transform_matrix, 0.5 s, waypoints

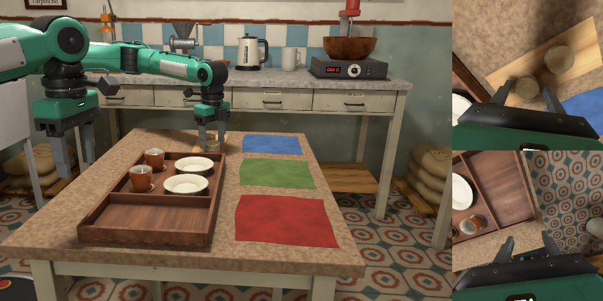R 593 -8 140, 0 0 -100, 18 -98 0, 60. L 617 501 31, 0 0 -100, 34 94 0, 69. Base. Camera 1058 -435 373, -37 87 -34, 92 39 1
right matrix: 0.984 0.176 0.002 0.593 0.176 -0.984 0.002 -0.008 0.003 -0.002 -1.000 0.140; gripper: 0.060
left matrix: -0.940 0.342 -0.002 0.617 0.342 0.940 -0.004 0.501 0.001 -0.004 -1.000 0.031; gripper: 0.069
base: 0.000 0.000 0.000

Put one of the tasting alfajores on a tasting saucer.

left matrix: -0.940 0.342 -0.004 0.617 0.342 0.940 -0.005 0.501 0.002 -0.006 -1.000 0.026; gripper: 0.066
